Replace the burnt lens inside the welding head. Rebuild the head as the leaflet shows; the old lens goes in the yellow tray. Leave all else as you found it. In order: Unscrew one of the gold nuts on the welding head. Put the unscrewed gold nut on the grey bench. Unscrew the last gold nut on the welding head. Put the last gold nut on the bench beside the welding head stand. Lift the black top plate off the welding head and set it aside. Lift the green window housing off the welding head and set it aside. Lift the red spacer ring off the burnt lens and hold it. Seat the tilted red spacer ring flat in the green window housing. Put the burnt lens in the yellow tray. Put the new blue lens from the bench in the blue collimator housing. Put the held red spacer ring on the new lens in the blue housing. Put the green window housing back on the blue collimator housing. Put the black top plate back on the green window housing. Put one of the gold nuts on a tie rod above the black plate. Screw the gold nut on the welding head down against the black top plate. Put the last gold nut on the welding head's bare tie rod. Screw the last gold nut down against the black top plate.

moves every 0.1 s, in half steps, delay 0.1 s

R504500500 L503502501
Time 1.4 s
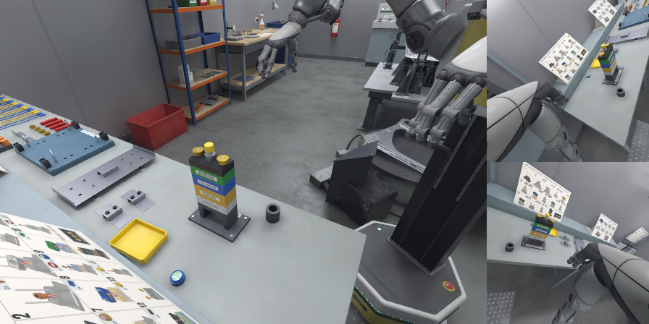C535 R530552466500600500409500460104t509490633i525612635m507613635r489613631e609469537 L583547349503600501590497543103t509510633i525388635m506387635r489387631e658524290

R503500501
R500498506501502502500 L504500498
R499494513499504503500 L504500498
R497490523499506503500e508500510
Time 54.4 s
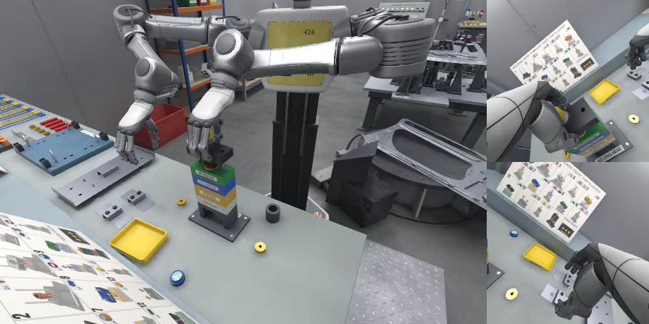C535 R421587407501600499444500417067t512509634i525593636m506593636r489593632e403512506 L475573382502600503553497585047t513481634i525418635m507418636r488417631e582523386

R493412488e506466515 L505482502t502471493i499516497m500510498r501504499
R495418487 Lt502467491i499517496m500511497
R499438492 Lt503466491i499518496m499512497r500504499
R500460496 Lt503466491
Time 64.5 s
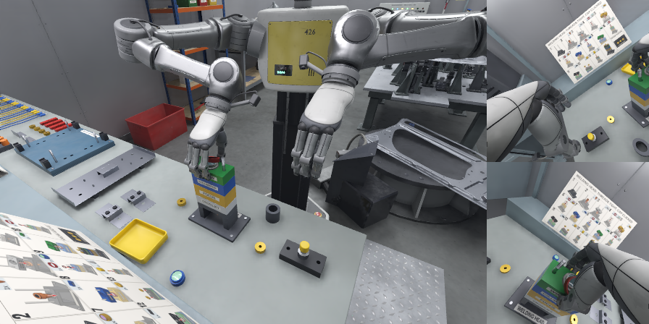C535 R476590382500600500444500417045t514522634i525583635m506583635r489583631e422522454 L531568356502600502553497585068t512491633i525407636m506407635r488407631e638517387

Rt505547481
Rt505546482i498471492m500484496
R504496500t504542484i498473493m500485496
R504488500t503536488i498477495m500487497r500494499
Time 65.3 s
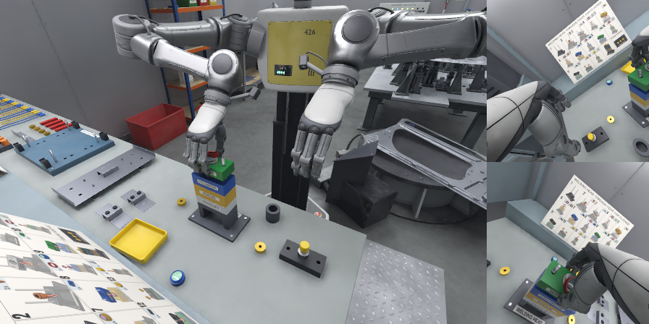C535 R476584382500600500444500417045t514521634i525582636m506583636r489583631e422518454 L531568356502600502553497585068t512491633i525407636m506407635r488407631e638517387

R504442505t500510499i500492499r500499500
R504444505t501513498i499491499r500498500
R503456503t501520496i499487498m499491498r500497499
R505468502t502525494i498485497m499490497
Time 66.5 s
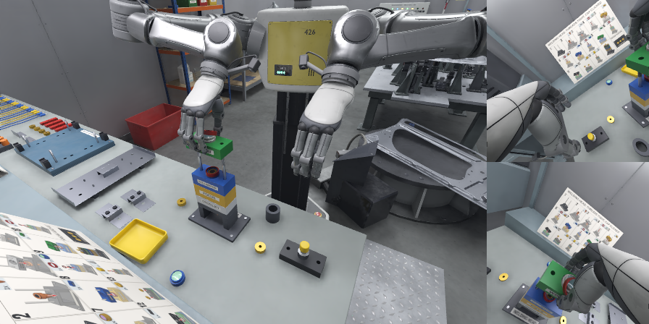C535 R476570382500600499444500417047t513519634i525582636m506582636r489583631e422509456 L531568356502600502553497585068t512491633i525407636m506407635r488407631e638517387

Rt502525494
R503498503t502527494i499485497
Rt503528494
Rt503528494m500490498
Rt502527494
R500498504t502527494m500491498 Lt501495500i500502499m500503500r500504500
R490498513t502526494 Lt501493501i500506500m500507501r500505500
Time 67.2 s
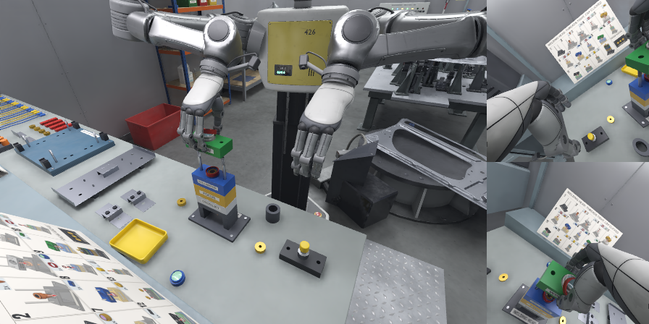C535 R476569382500600500444500417047t513519634i525582636m507582636r489583631e422509457 L531568356502600502553497585067t512491633i525407636m506407635r488407631e638517387

R472498527t502525494i499486497r500498500 Li500509500m500506500r500505500
R455498542t502525494e454496573 Lt501495500i500505500m500505500r500505500
R443500552t502525495e450494588 L494500507i500505500m500505500r500505500
R439500556t502525495e451500596 L479502513t500501500i500501500m500501500
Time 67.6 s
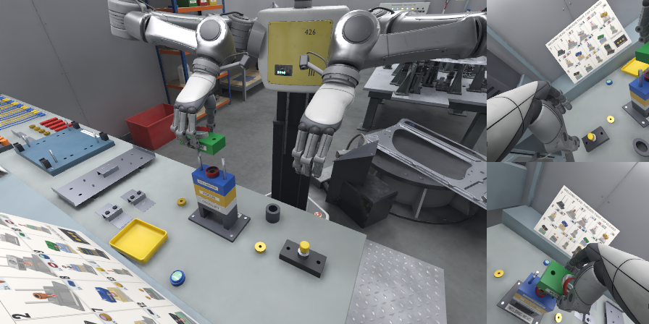C535 R468569389500600499444500417047t513519634i525582636m507582636r489583631e415508468 L531568356502600502553497585052t513483634i525415635m506414635r488414631e637517387

R437500556t503525494e454498603 L459504521t500490499i499507499m500503499
R436500555t503525494e459496606 L435508531t500499500i500501500m500501500e410502481
R438506554502500499500t503525495e466498605 L415508541t500496500i500503500m500502500e389502479
R442518552t503526494e470504601 L406508545t499503500i500498500m500500501e377506484
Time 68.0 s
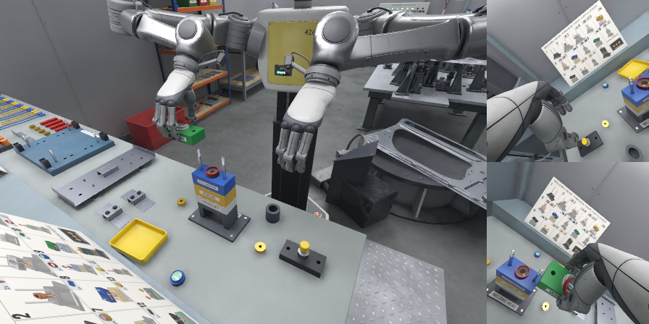C535 R453570401501600499444500417047t513519634i525582635m507582636r489583631e407507487 L519569361502600503553497585044t514479634i525419635m506417635r488416631e624518383

R446532548t503526494e479508591 L403510549e374508487
R449544545t503526494 L404510550i500498500e373506496
R453552543t503526494 L406508550
R455556542t503526494 L406508550m500500499
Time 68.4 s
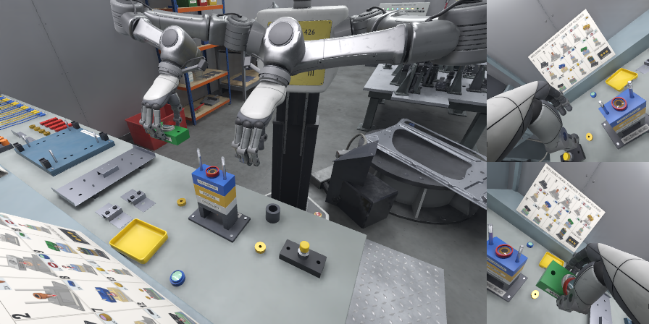C535 R441578411501600500444500417047t513519634i525582635m507582636r489583631e404510502 L497570371503600503553496585047t513481634i525418635m506417636r488416631e601519382

R454556541502502499500t503526494 L413514547
R452554541t503526494 L427526539e390518522
R455558542t503526494 L451542527e417522519
R460562538t503526494 L476558516
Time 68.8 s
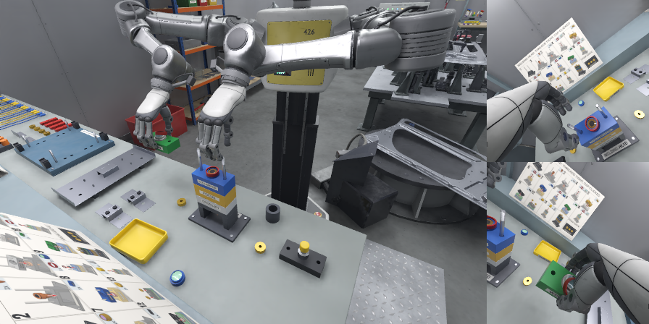C535 R429591420501600501444501417047t513519634i525582635m507582636r489583631e402512514 L478575381503600503553496585047t513481634i525418635m506417635r488416631e584522385

R464566532t503526494 L494566507
R468570528t503526494 L501564502
R472574527t503526494m499491497 L503548501
R475576528t503526494 L503528501
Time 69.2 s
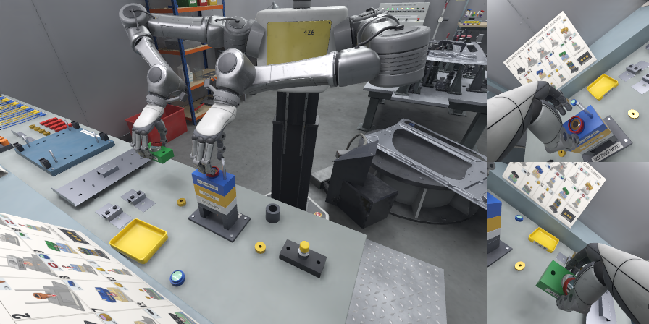C535 R421606427501600501444501417047t513519634i525582635m507582636r489583631e402517519 L476588382503600503553496585047t513481634i525418635m506417635r488416631e581531386

R476576525t503526494e498528505 L503514503
R479574522t503528493i499485497r500497500e497528499 L505508502
R485572517t504529493i499484497m500490498e498534494
R493564509t504530493e498536490 L504502500
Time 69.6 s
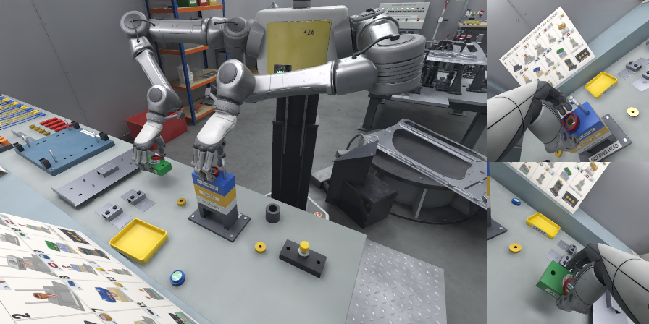C535 R415623432502600501444501417046t513519634i525582635m506582636r489583631e401524518 L476591382502600502553497585047t513481634i525418635m506417635r488416631e582532386

R498552505t504529493
R501538502t503528493
R503524501t503527494i498485497
R503510503t503527494
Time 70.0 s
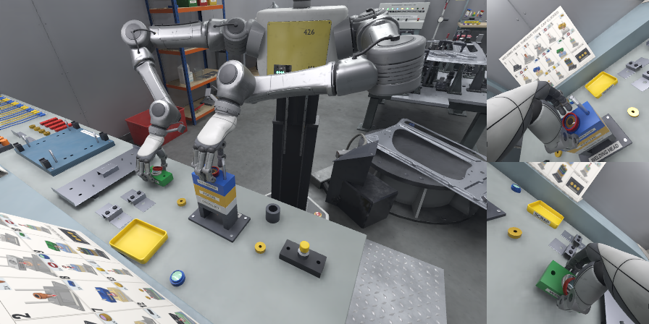C535 R414634433502600501444502417046t513519634i525581636m506582636r489583632e401530516 L476591382502600502553497585047t513481634i525418635m506417635r488416631e582532386

R504502500t503526494m499491497
Rt503526494
Rt503526494
Rt504528494
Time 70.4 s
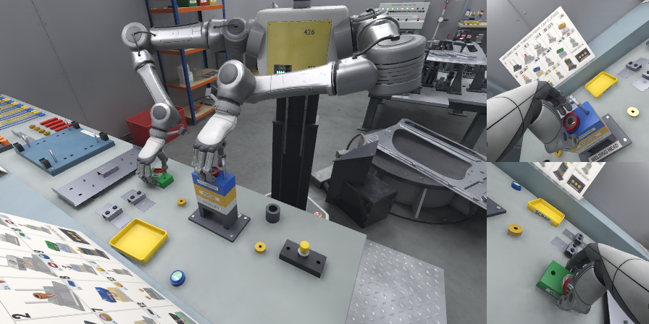C535 R414635433501600501444501417046t513519634i524582635m506582636r489583632e401530516 L476591382502600502553497585047t513481634i525418635m506417635r488416631e582532386

Rt504530493i499484497m500490498
R503502501t502515498i500492499m500495499r500498500 Lt500497500i500503500m500503500r500503500
Rt500499500i500499500m500499500r500499500 Lt501494500i500507500m500506500r500507500
Ri500501500m500501500r500501500 Lt501491500i500509500m500509500r500509500
Lt500499500i499500500m500499500r500505500
Rt500500499i500501500m500501500r500502500 Lt500495500i500502500m500501500r500505500
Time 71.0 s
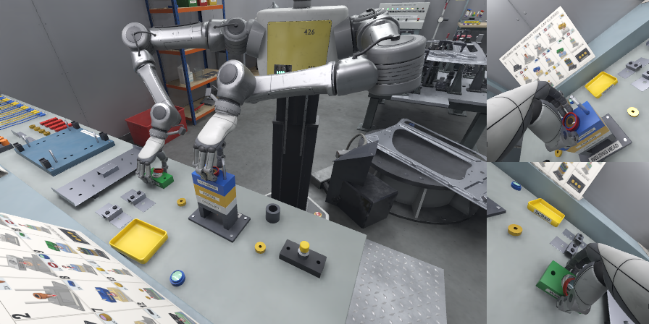C535 R414635432501600501444501417050t513517635i525583636m506583636r489583632e401530516 L476591382502600502553497585033t515474634i525425635m506425635r488424631e581532386

Ri500501500m500501500r500502500 Lt500502500i500503500m500502500r500501500
Rt499496500i500505500m500505500r500505500 Lt500502500r500503500
R504500500t499492500i500508500m500508500r500508500 Li500499500m500504500
Ri500507500 Lt500496500i500502500m500499500r500503500
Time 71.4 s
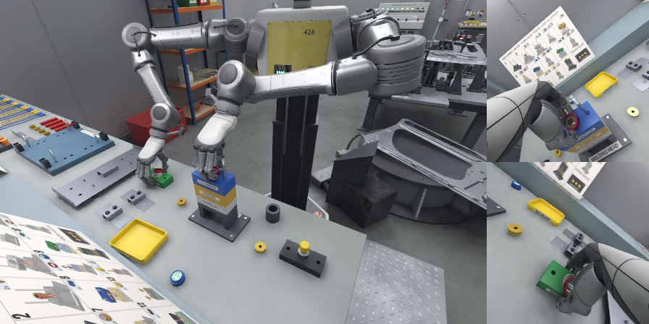C535 R414635433501600501444501417056t513515634i525586636m506587636r489587632e401530516 L476591382502600502553497585034t514476634i525426636m506425635r488427631e581532386

Rt499497500 Lt501490499i500505499m500501500
Rm501501500 Lt501485497i499508498m500502499
Lt501489498i499507498
R503498501498498501500 L503498503t501489498i499509498m500504499r500502500
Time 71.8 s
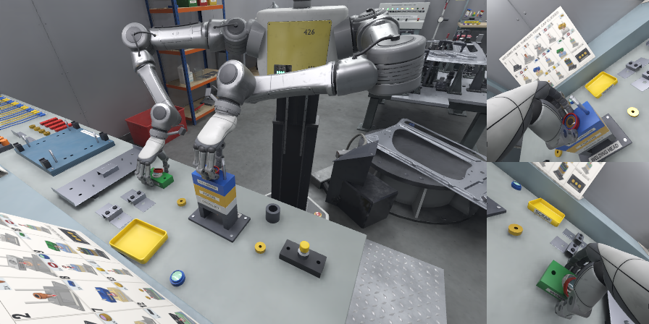C535 R414635433501600501444501417066t512510634i525592636m506592636r489592632e401530516 L476591382502600502553497585030t515472634i525426635m506426635r488430631e581532386

R503494503496496502500 L503494501t500489498
R505488507491494504500 L503480501t500488497
R506482508486490508500 L505462502t500488497
R505482511480488510500 L505446502t500488497e474462506
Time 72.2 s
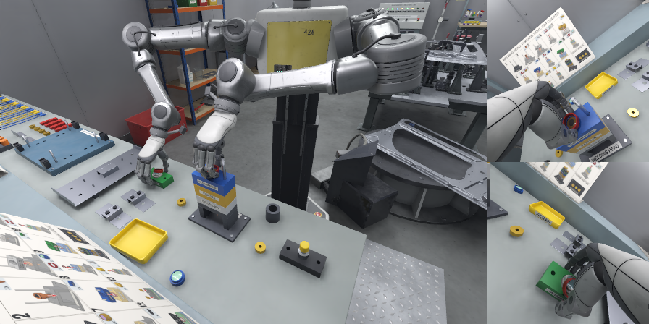C535 R414633433499600496447496415066t512510634i525592636m507592636r489593632e401529520 L476588382502600502553497585029t515472634i525427635m506426635r488432631e582530386

R507486512476484510500 L505432502t500488497e477450507
R506490515474482511500 L503434501t500488497
R504494516474482511500 L503450501t500488497
R504496516474482511500 L502468499t500488497
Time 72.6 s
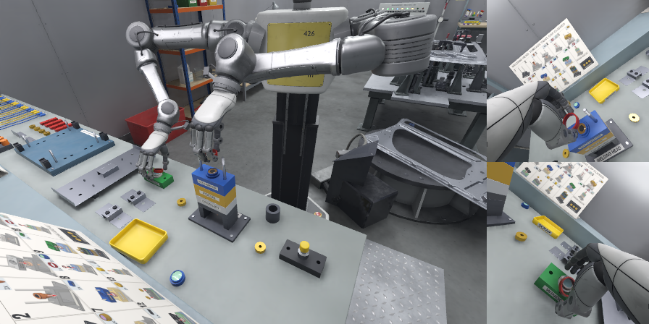C535 R414630435492597478458477412066t512510634i525592636m507592636r489593632e402530528 L476574382502600502553497585029t515472634i525426635m506426635r488432631e582521386

R506498515474482511500 L504488500t500488497
R506498510480486508500 Lt500488497
R507500506484490504500 Lt500488497
R505500502490494502500 Lt500488497
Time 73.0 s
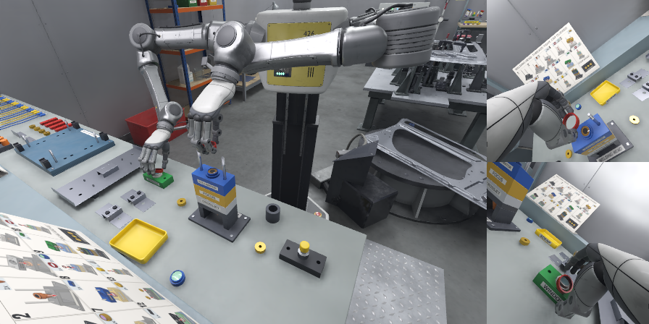C535 R414629437488591461471459413066t512510634i525592636m507592636r489593632e402532532 L476572382502600502553497585029t515472634i525426635m506426635r488432631e582520386

R505500502 Lt500488497
L503500501t500488497
Lt500488497
Lt500488497
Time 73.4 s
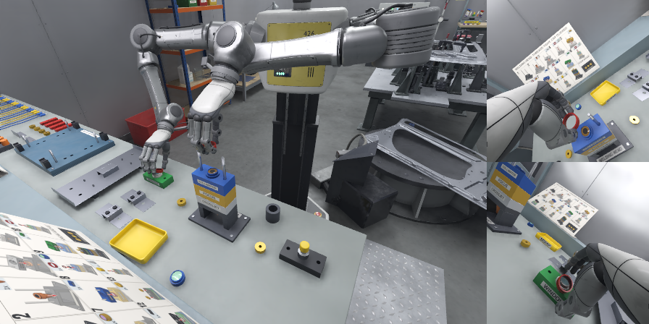C535 R414630437489590458472457414066t512510634i525592636m507592636r489593632e402532532 L476571382502600502553497585029t515472634i525426635m506426635r488432631e582520386

Lt500488497
Lt500488497
R506498498 Lt500488497
Lt500488497
Lt500488497
Lt500488497
Lt500488497
Rt500501500i500499500m500498500r500499500 L506500500t500488497
Rt501505500i500495500m500494500r500495500 L517500495t500488497
Rt501508500i500492500m500491500r500492500 L534500488t500488497
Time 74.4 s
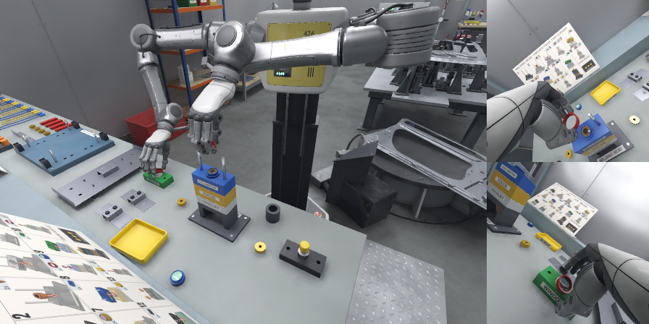C535 R414629437489590458472457414062t512511634i525590636m507589636r489591632e402532532 L477571381502600502553497585029t515472634i525426635m506426635r488432631e583520385

Rt502510500i500490500m500490500r500490500 L557498476t500488497
Rt502510500i500490500m500490500r500489500 L577496466t500488497
Rt502510500i500489500m500489500r500489500 L591496463t500488497e559494491
Rt502509500i500494500m500494499r500494500 L596494460t500488497i499509498e567488494
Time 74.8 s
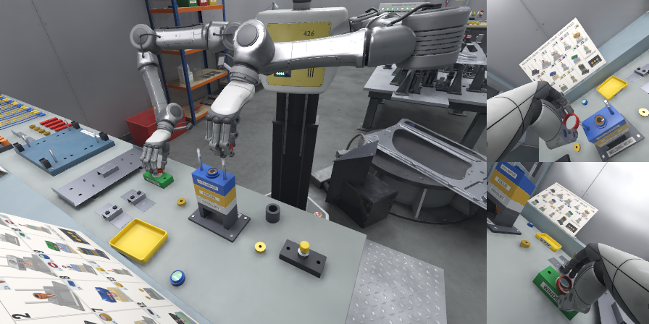C535 R414629437489590458472457414037t514524634i525577636m507576636r489577632e402532532 L492570374502600502553497585029t515472634i525426635m506426635r488432631e599520383

Rt500503500i500494500m500495499r500495500 L597494458t500487497i499510498
Rt500500499i500498499m500498499r500495500 L596494456t500487497
Rt500505499i500495499m500496499r500494500 L595494457t500487497
Rt501512497i499494498m500496499 L595494457t500487497
